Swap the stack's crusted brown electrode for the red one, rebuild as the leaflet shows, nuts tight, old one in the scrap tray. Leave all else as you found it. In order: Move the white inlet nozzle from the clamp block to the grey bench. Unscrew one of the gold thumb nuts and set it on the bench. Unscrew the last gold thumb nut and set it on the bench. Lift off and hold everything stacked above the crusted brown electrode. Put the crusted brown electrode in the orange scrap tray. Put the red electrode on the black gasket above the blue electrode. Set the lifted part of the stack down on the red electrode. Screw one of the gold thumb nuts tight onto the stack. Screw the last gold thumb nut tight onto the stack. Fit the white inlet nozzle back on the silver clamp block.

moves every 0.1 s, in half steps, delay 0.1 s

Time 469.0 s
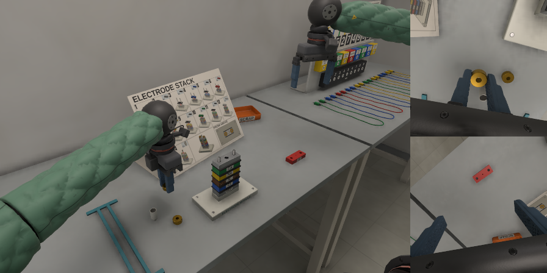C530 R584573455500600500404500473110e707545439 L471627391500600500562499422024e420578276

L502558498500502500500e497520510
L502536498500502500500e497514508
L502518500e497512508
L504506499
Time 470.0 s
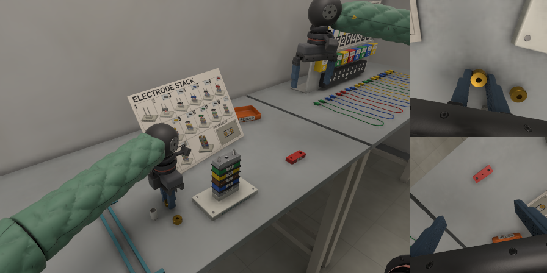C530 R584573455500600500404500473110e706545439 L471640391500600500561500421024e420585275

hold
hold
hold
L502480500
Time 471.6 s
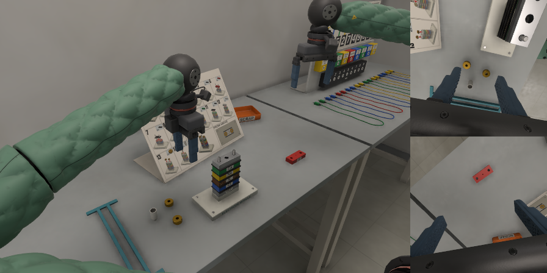C530 R584573455500600500404500473110e706545439 L488597394500600500561500421056e422567287

L597488515500500500500e521440568
L586502511
L566512507e522452543
L555520507e530432528
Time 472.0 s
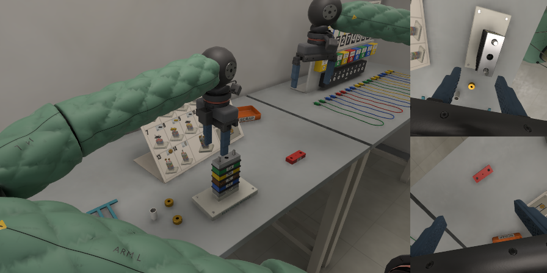C530 R584573455500600500404500473110e706545439 L507596397500600500561500421056e426554299

L533534504e524444515
L514554500e513474510
L502568498e505492509
L500566498e508490513
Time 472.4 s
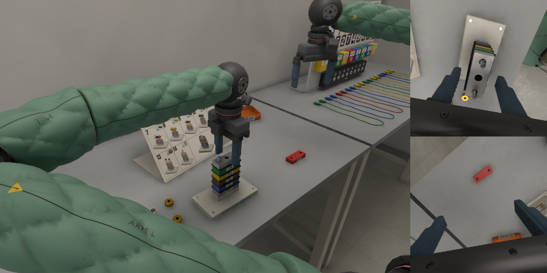C530 R584573454500600500404500473110e706545439 L513606398500600500561500421056e431544302

L502552500e508486515
L504540497e508488515
L504520497e506492513
hold
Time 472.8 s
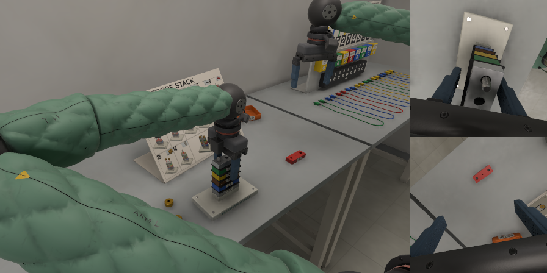C530 R584573455500600500404500473110e706545439 L513618398500600500561500421056e432541303

hold
hold
hold
L502498500500500500460
L502498500500500500460
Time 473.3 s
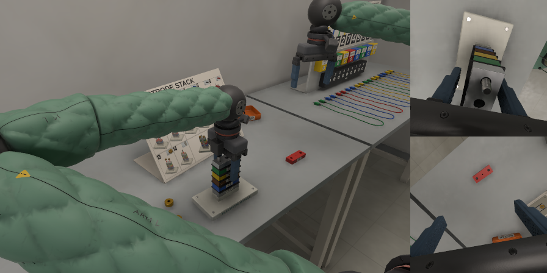C530 R584573455500600500404500473110e706545439 L513618398500600500561500421056e432541303

L502496498500500500460
L502496498500500500490
L504496497500500500490
L504496499500500502490
hold
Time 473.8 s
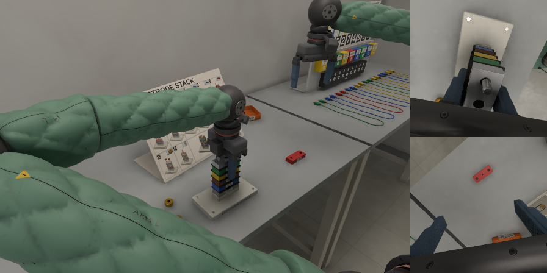C530 R584573455500600500404500473110e706545439 L513618398500600500561500421038e432541303

L502496498500500500500
L502496498
hold
hold
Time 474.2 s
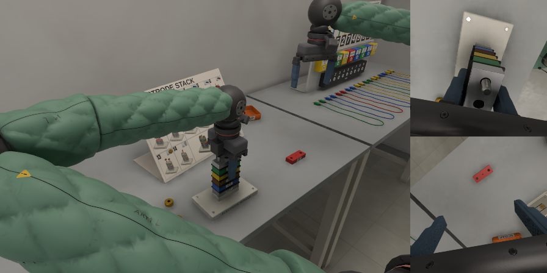C530 R584573455500600500404500473110e706545439 L513618398500600500561500421038e432541303

hold
L502476500
L502456498e499506504
L504448497e495514505
L502448498e499506506
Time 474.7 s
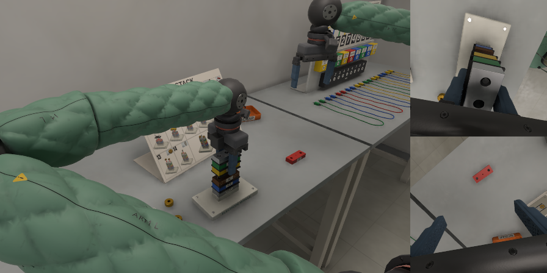C530 R584573455500600500404500473110e706545439 L513612398500600500561500421038e432541302

L502446500
L504448499
L504450497
L504454497
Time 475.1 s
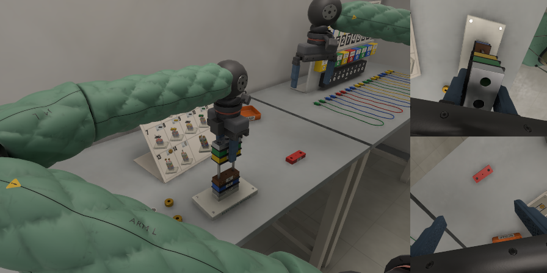C530 R584573455500600500404500473110e706545439 L513602398500600500561500421038e432541301

L502472498
L502488500
hold
hold
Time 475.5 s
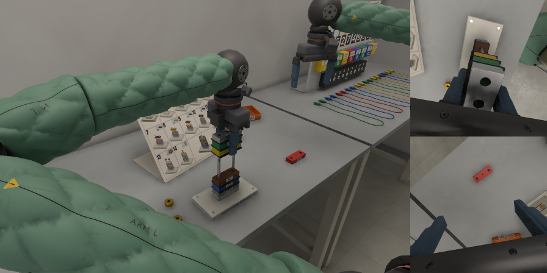C530 R584573455500600500404500473110e706545439 L513597398500600500561500421038e433540300

R499498494500502500500 L498496498
R481502478500510500500 L473494498
R456506459500520500500 L443492498e485528476
R432512443500528500500 L415492497e474554469
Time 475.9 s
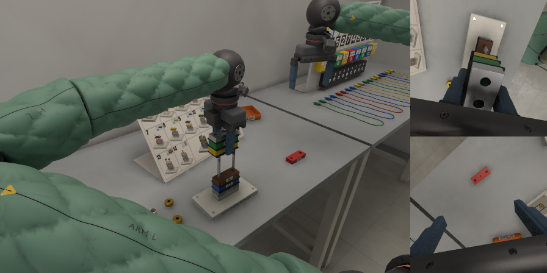C530 R581574452500600500402500479110e705544439 L508597398500600500561500421038e432541299

R420514434500534500500 L401492497e470572472
R418516432500536500500 L397492500e474566469
R420516432500536502500 L399492499e484546470
R422514432500536502500 L401492499
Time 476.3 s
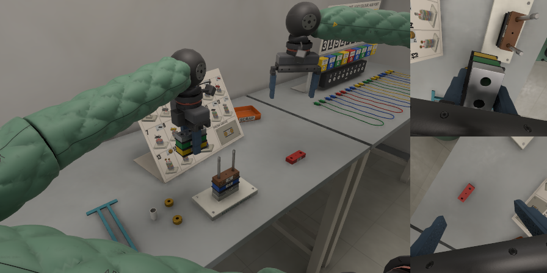C530 R563577438501600500400501504110e690539439 L486596398501600500561499421038e425555290

R422514432500536502500 L401498499
R418516430500536502500e406474490 L399512499
R418516432500536500500e405472485 L405530499
R418514430500536500500e401476483 L417552499
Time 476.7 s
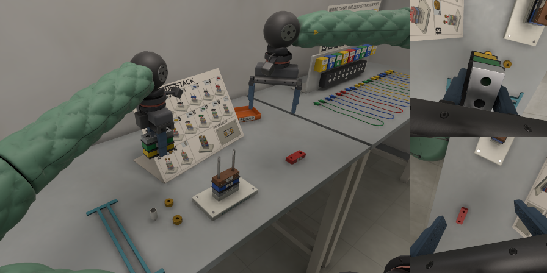C530 R545581423500600500405500532110e673532437 L464599398501600500561499421038e423566282

R420514432500536502500e405484483 L435570499
R422516434500536502500e404484479 L458584500
R427522435500536502500e404488477 L476594501
R429530439500538502500e408492476 L490602499
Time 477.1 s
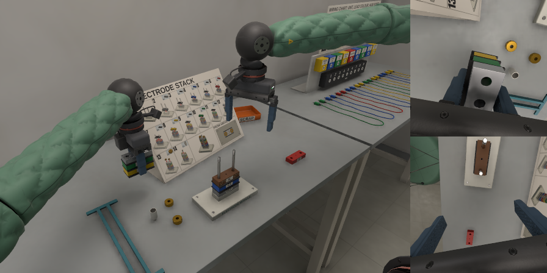C530 R526586408501600500418500557110e653526432 L451616398500600500561499421038e421576277

R438538448500536502500e416498477 L500596498
R456546461500532502500 L504578499
R476548475500528502500 L504556499e497526508
R490530487500518500500 L504536499e497524508
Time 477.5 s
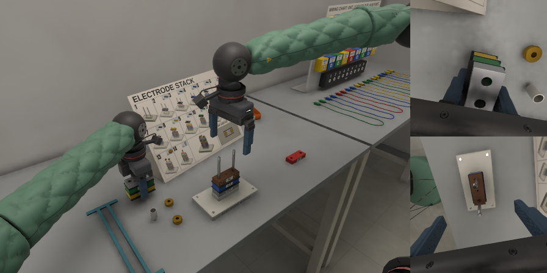C530 R514595399500600500435500576110e638523427 L449636398500600500561500421038e420582275

R499506496 L504518497e497518504
L504504497e499504506
R504498497
hold
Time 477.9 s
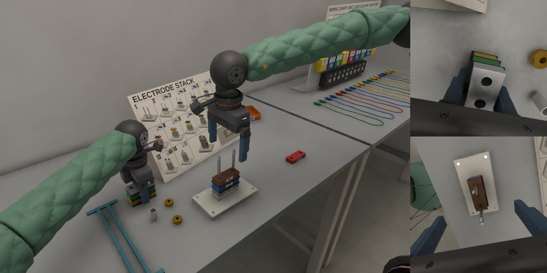C530 R513598398500600500439500579110e635523426 L450640398500600500561500421038e419586275

hold
hold
hold
R502520500500500502460
R502544500500500502460
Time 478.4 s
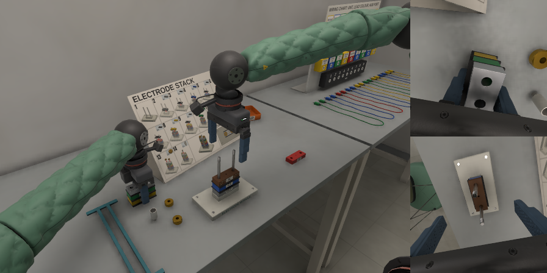C530 R513598398500600500439500579110e635523426 L450640398500600500561500421038e419586275

R504560499500500500460
R502564498500500500462e476532513
R504562497e478532513
R504550497e480532513
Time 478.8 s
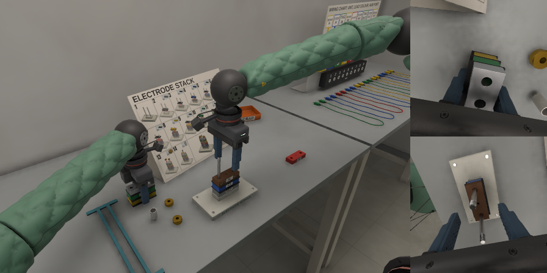C530 R513610398500600500439500579051e633528429 L450640398500600500561500421038e419586275

R502536498e483526508
R502524498e485520506
R502510500e489516506
Re490510503
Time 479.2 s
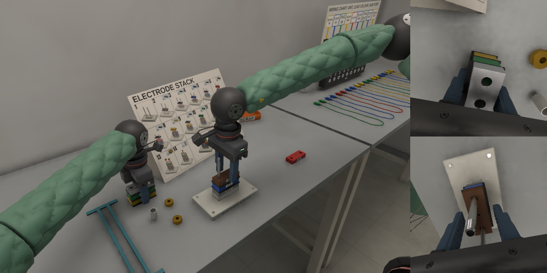C530 R513620398500600500439500579046e631532430 L450640398500600500561500421038e419586275

hold
R504496497500500500460
R504498497500500500460
R502498498500500500460
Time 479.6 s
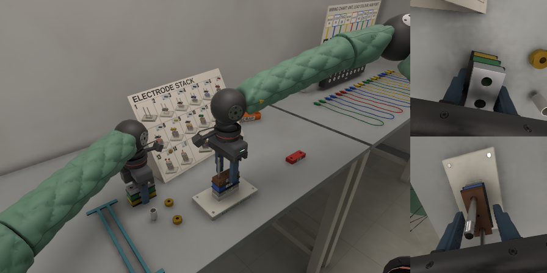C530 R513620398500600500439500579046e631532431 L450640398500600500561500421038e419586275

R502496498500500500470
hold
hold
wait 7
R502478498
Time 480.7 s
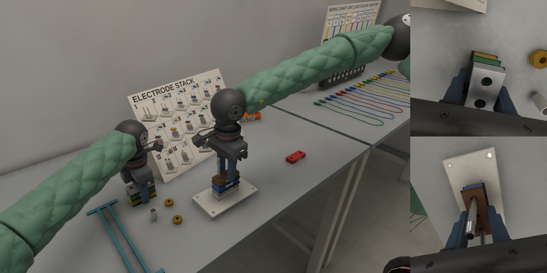C530 R513620398500600500439500579029e631532431 L450640398500600500561500421038e419586275

R502456498
R502444500
R502442500
R502440500
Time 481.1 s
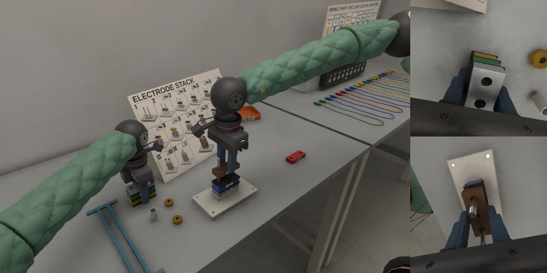C530 R513611398500600500439500579029e632529429 L450640398500600500561500421038e419586275

R502440498e499484490
R502440498e498484488
R503440506e501488492
R511452535500502500500e510500503
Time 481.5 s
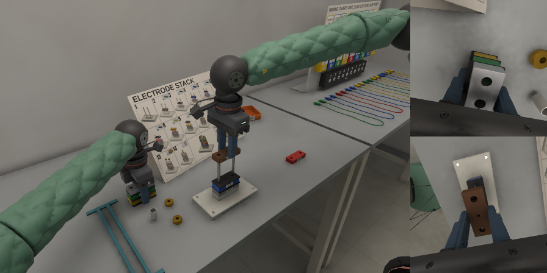C530 R513599398500600500439500579029e634524427 L450640398500600500561500421038e419586275

R520466570500506500500e522510515
R527482595500508500500e527520523 L502498500
R528494605500506500500e528526525
R527498607500506500500e523530523
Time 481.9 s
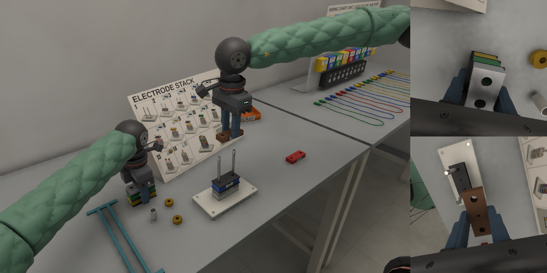C530 R517593414500600500442500582029e641524429 L450640398500600500561500421038e419586275

R526496605500508500500e519528522
R528498605502508500500e517528522
R529496607502506502500e513528520
R528496605502506500500e509530519
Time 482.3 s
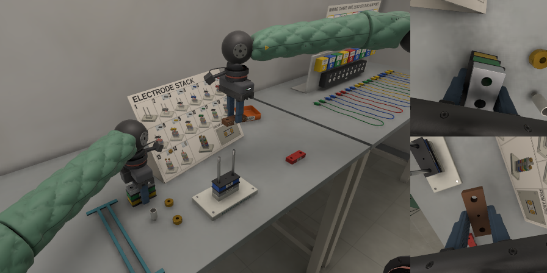C530 R522593438500600499447500585029e648529434 L450640398500600500561500421038e419586275

R528496605500508500500e502530518
R526498605500508500500e498530516
R529498607502506500500e494530515
R528498605502506500500e490530513
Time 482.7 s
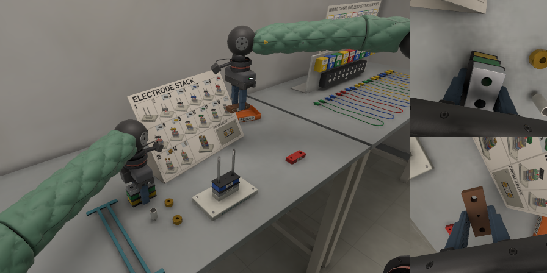C530 R528593461500600499451501587029e652534437 L450640398500600500561500421038e419586275

R526496603502506502500
R526496605502506500500
R529496607502508500500
R528498603500508500500
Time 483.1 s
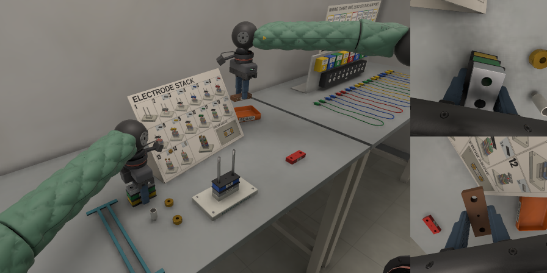C530 R533593485500600499455501590029e653539440 L450640398500600500561500421038e419586275

R528498605500506500500
R529500607502506502500e455536508
R526506605502508500500e442538504
R526516601502508500500
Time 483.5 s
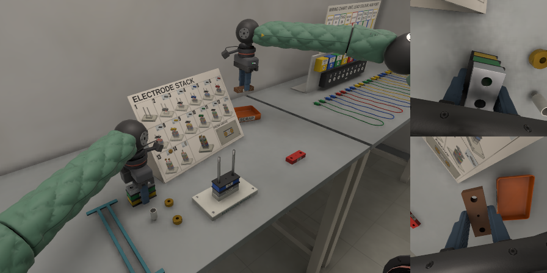C530 R539594509500600499460501592029e648545442 L450640398500600500561500421038e419586275

R525536596502508500500
R521560582502510500500
R517578564502510500500
R512592543502508500500
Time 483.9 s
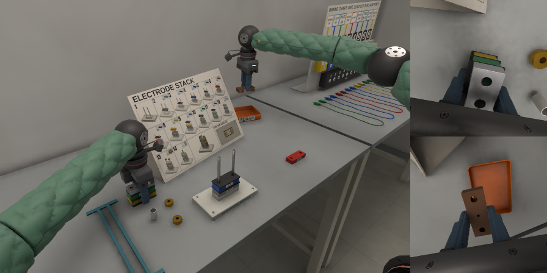C530 R543604529500600499467501594029e639555444 L450640398500600500561500421038e419586275

R509598525502508502500
R505586509502506502500
R504568501500504500500
R501536496500502500500
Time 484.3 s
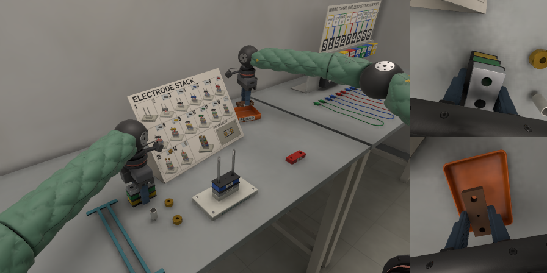C530 R545624534500600500472500596029e639566447 L450640398500600500561500421038e419586275

R501510496
hold
hold
R501514496
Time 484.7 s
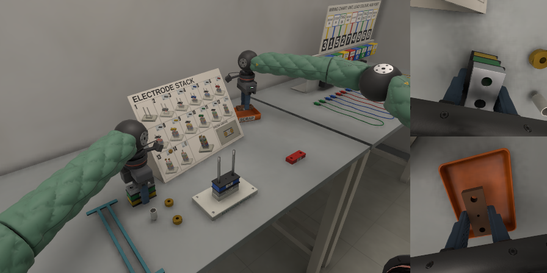C530 R544627534500600500472500596029e639569448 L450640398500600500561500421038e419586275

R501530494
R501538496
R501532496
R503526496
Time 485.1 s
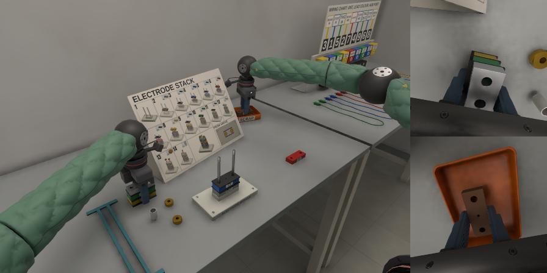C530 R544634534500600500472500596029e639571448 L450640398500600500561500421038e419586275

R503518496
hold
R502500498
hold
hold
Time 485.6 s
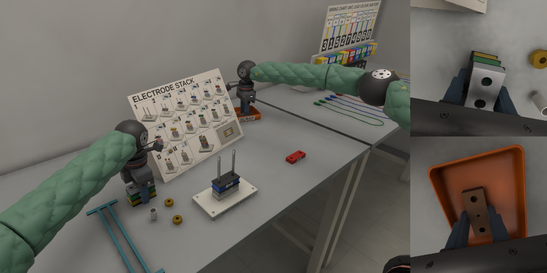C530 R544638533500600500472500596029e640573449 L450640398500600500561500421038e419586275

R504498497500500500515
hold
hold
hold
hold
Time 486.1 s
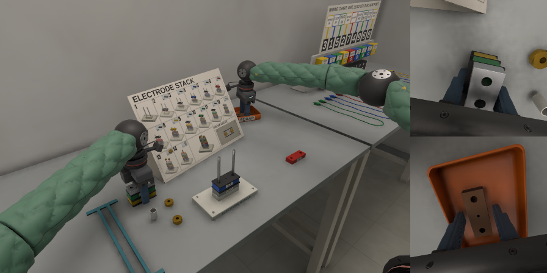C530 R544638533500600500472500596044e640573449 L450640398500600500561500421038e419586275

hold
R502474498e471502492
R502450500e466490488
R502432498
R505432491500498500511
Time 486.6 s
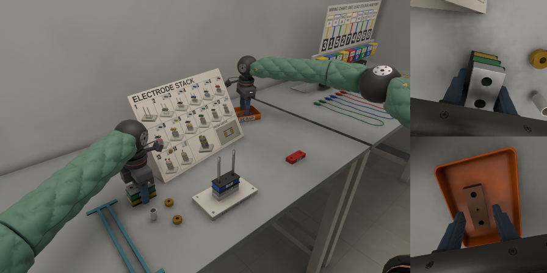C530 R544631533500600500472500596044e639570448 L450640398500600500561500421038e419586275

R519444461500494500500
R533462429500490500500
R543480412500490500500
R541492404498490500500
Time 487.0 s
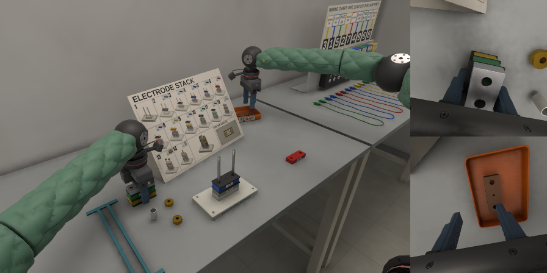C530 R549621521500600501467500594055e655559448 L450640398500600500561500421038e419586275

R541498400498488500500e574476498
R543498399498488500500e570476495
R543498399498490500500
R541498400498490500500
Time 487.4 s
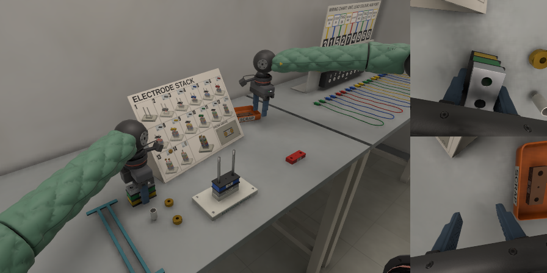C530 R557621502500600501460499591055e669553447 L450640398500600500561500421038e419586275

R541498402498490500500
R543498399498490500500e553488491
R543500399498490500500e549486489
R543498397498488500500e547490490
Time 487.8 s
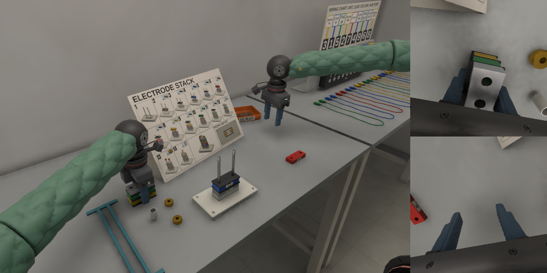C530 R566621480500600500453499588055e685548444 L450640398500600500561500421038e419586275

R543500401498490500500e543494490
R543498401498490500500
R541500402498488498500
R540506404500488498500e531498492
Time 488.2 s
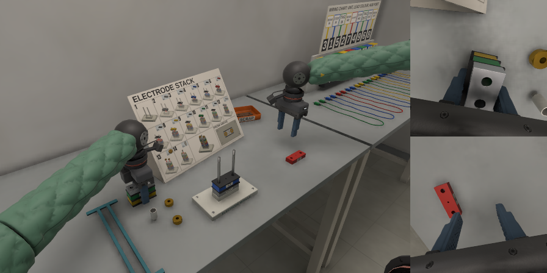C530 R576621456500600500445500583055e700544440 L450640398500600500561500421038e419586275

R531520427500490500500e520504497
R520534453498492500500e507516505
R511528478
hold
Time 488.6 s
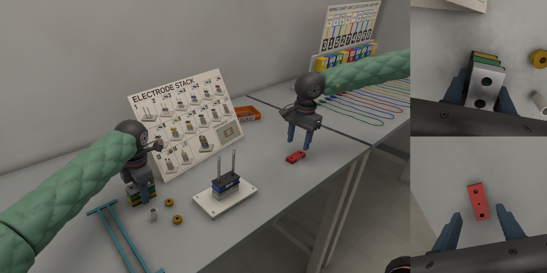C530 R580626446500600500440500580055e704544439 L450640398500600500561500421038e419586275

hold
hold
R504512499500500500495
R504526503
R505536505
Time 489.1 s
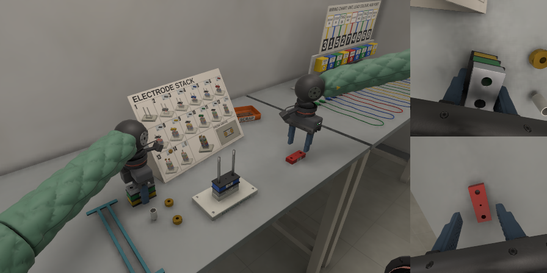C530 R580628445500600500440500580055e704546440 L450640398500600500561500421038e419586275

R504536503
R502528500
R502518500
R502514500
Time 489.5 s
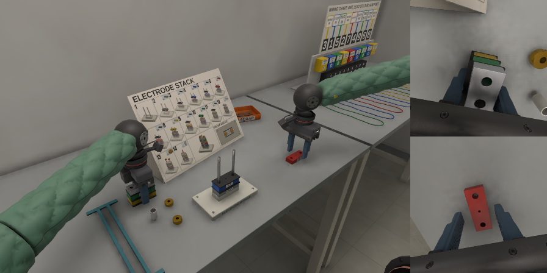C530 R581635446500600500440500580050e703550442 L450640398500600500561500421038e419586275

R502512498
R502506498
hold
R502498498500498500460
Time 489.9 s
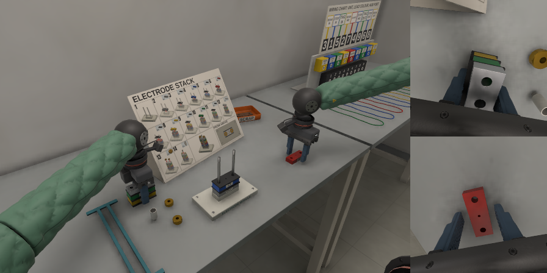C530 R580638447500600500440500580050e703551442 L450640398500600500561500421038e419586275

R502498498500498500460e490500503
R502498500500500502460
R504496499500502502469
R504498499500500500500
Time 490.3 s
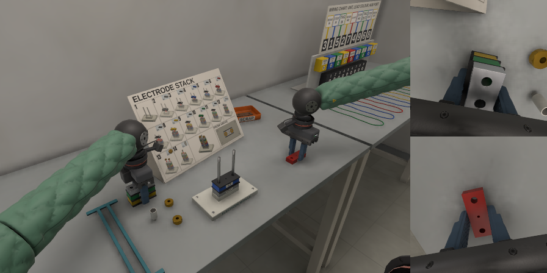C530 R580638447500600500439500580029e703551442 L450640398500600500561500421038e419586275

hold
R502498498
hold
hold
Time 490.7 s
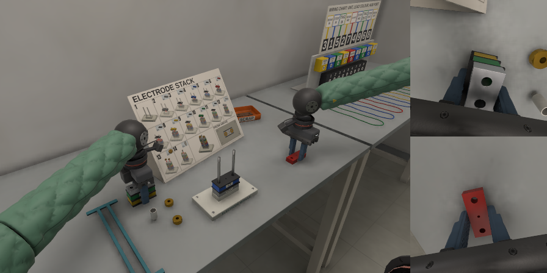C530 R581638446500600500439500580029e703551442 L450640398500600500561500421038e419586275

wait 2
R502468500
R502436500
R502410498e502466486
R499398496e498458482
